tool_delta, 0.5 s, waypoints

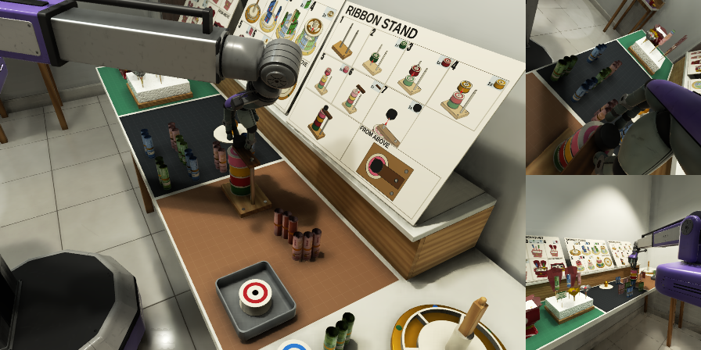R -51 458 724, 0 100 0, -63 0 78, 40, tips 15 20 122, 24 75 123, 6 76 123, -9 31 78, -18 32 70. Base. Camera 616, 0 61 79, 100 0 0

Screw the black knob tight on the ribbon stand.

R500500500500500500485t500506500i500487500m500491500r500500499l500500501 B500500500
